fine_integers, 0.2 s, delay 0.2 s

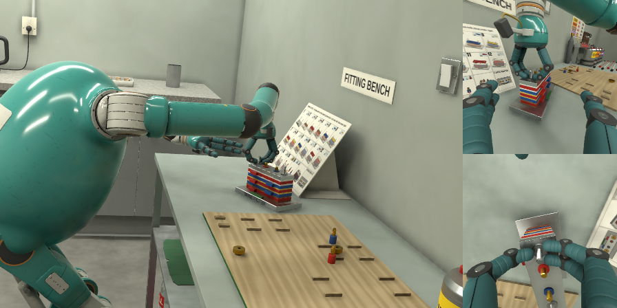R 629 -82 108, 0 0 -100, 100 -7 0, 12, tips 0 -17 130, 12 12 131, -12 13 131. L 556 10 129, 42 -90 -9, -91 -42 0, 126, tips 0 75 145, 12 -74 147, -12 -74 147. Base. Camera -487 -1551 583, 55 80 -24, 84 -54 11
62877,-8207,10756,-23009,-21370,18,1230,0,-1695,13004,1152,1227,13080,-1151,1262,13134,55562,966,12895,16013,-10245,14656,12610,0,7511,14546,1152,-7406,14655,-1151,-7406,14655,0,0,0

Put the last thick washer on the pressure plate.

62882,-8213,10790,-23011,-21368,16,2804,0,-2434,12995,1152,2259,13083,-1151,2316,13126,55562,965,12895,16013,-10244,14656,12610,0,7513,14545,1152,-7409,14653,-1152,-7409,14653,-9,-10,0
